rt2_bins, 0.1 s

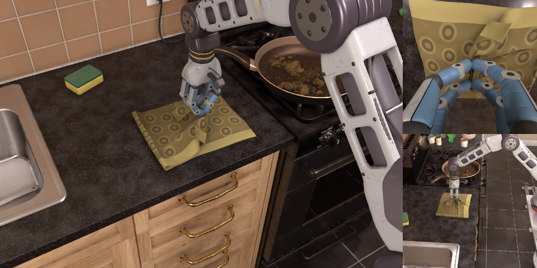R 913 43 71, 0 0 -100, -5 100 0, 0, tips 18 -3 147, 18 10 146, -18 9 146, -18 -5 146. Base. Camera 196 469 772, 62 -37 -69, -50 -87 2

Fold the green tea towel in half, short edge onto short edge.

0 128 127 128 128 128 128 255 128 128 128 128 128 128 128 128 128 128 128 128 128 128 128
